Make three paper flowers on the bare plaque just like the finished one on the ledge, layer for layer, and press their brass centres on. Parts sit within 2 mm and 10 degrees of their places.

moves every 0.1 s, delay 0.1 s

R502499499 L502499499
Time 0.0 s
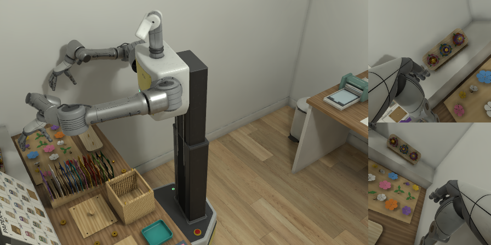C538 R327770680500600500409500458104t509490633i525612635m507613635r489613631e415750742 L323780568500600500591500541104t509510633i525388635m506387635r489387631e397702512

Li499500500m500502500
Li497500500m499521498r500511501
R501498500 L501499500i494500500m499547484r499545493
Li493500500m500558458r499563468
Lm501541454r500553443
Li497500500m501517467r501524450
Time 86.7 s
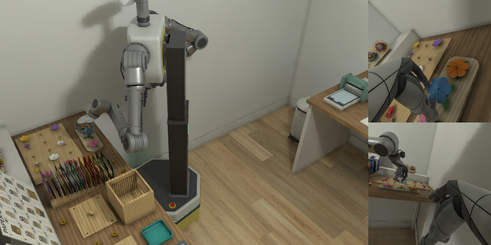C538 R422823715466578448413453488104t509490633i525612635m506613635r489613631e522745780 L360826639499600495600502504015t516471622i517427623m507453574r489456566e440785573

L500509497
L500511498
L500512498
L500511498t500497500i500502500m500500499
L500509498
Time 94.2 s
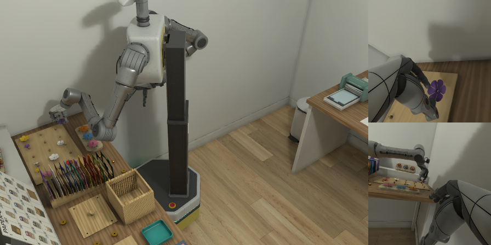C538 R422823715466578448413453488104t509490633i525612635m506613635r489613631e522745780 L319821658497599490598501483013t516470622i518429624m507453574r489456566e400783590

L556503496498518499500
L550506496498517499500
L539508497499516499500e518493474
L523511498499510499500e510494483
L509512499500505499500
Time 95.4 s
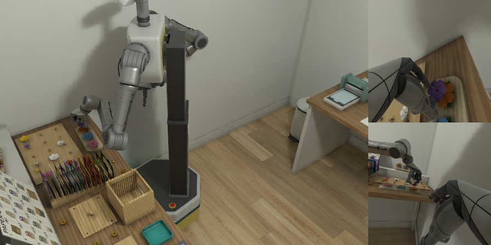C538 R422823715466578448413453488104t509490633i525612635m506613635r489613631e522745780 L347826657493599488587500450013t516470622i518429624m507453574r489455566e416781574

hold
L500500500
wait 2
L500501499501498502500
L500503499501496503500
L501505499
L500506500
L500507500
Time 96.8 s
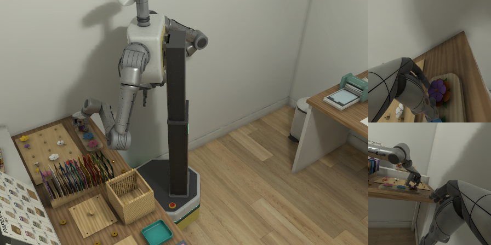C538 R422823715466578448413453488104t509490633i525612635m506613635r489613631e522745780 L347831656491599489588503453013t516470622i518429624m507453574r489455566e419783575

hold
Lt500497499
Lt500502500i500498499m500500503r500501502
Lt499506500i499494499m500500505r500501505
Lt499508500i499492500m500500506r500501505
Li499492500
Li500497500
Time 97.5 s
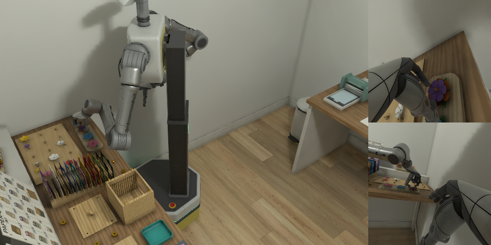C538 R422823715466578448413453488104t509490633i525612635m506613635r489613631e522745780 L347831656491599489588503453022t515476622i517422624m507453579r489457571e420783575

hold
hold
L500497500
L501493500
L500488496501498500500
L497485490501494500500
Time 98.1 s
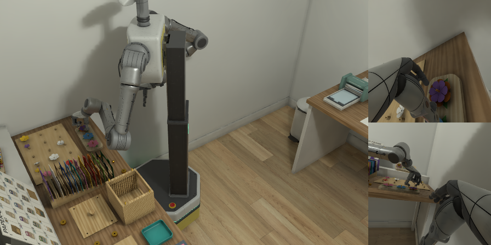C538 R422823715466578448413453488104t509490633i525612635m506613635r489613631e522745780 L347829656491599489588503453025t515478622i517421623m507453580r489457571e419783575

L492484478501491499500
L487485465501490499500e500490482
L482489454501489499500e501486476
L479494449501488499500e502486476
L479498449501488499500e504486479
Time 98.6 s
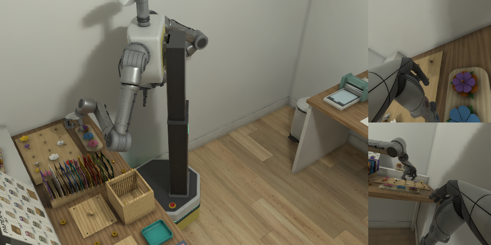C538 R422823715466578448413453488104t509490633i525612635m506613635r489613631e522745780 L341823641494599490595502469025t515478622i517421623m507453580r489457571e420779569

L481499449501488499500e506486480
L482499448501488500500e507487481
L483499448501488500500e505487482
L482499450501488500500
L481499452501488499500
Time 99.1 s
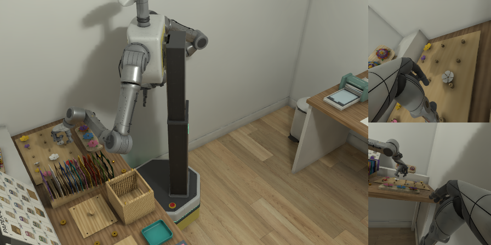C538 R422823715466578448413453488104t509490633i525612635m506613635r489613631e522745780 L331822614498600492599501489025t515478622i517421623m507453580r489457571e423772558

L481501455500488499500
L483502462500489499500
L488505473500491500500
L494508486
L499509496
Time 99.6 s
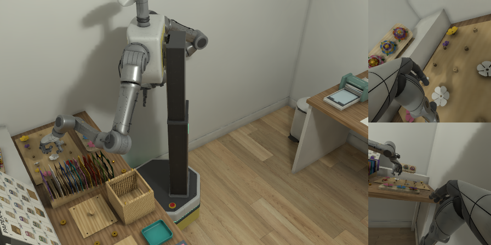C538 R422823715466578448413453488104t509490633i525612635m506613635r489613631e522745780 L323824595501600494600499508025t515478622i517421623m507453580r489457571e423769554

hold
L501501500
hold
hold
L501504499500499500500
L502508498
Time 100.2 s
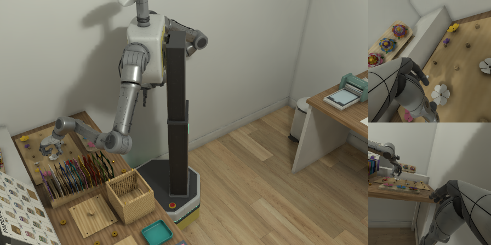C538 R422823715466578448413453488104t509490633i525612635m506613635r489613631e522745780 L323826595501600493600500508025t515478622i517421623m507453580r489457571e423769555

L502510498
L501509499
L501509500
L501508501e500500500
Le500499499
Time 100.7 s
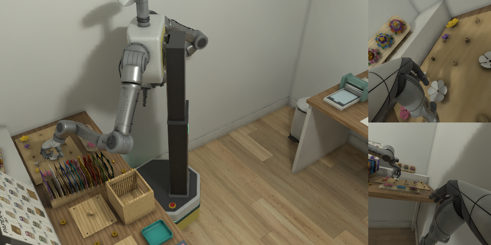C538 R422823715466578448413453488104t509490633i525612635m506613635r489613631e522745780 L323831594501600493600500509025t515478622i517421623m507453580r489457571e425771556

L501501499
L501499500
hold
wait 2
Lt501496500i500503500
Lt501493500i500507500
